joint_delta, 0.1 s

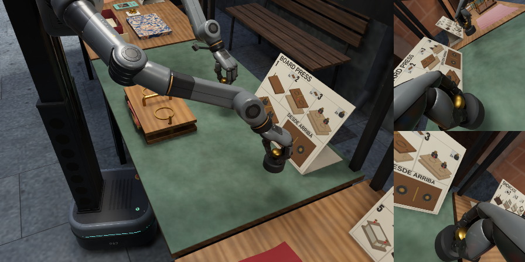R joints 38 52 -47 53 56 -35 24, 689 -496 160, 0 0 -100, 98 -20 0, 10, tips 16 33 123, 25 59 124, 6 59 125, -13 53 121. L joints 87 26 -129 76 13 -4 103, 597 -46 158, 0 1 -100, -65 76 1, 9, tips 17 -33 123, 25 -62 124, 6 -56 124, -13 -54 121. Torso joints 874. Base. Camera 367 -1217 899, 7 76 -65, 99 -10 -1

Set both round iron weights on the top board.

R453542514616454483555490t505532485i498480491m500487494r500501500 L503538513555478477496491t505469486i498520492m500510495r499499500 B500500500
